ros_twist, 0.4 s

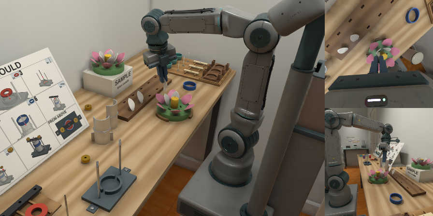R 383 -7 140, -12 -20 -97, -53 -82 23, 4. Camera -120 901 649, 41 -75 -52, -86 -51 6

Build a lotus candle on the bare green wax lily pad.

twist: {linear: {x: -0.073, y: 0.039, z: -0.013}, angular: {x: -0.07, y: 0.04, z: 0.64}}
gripper: {position: 0.005}
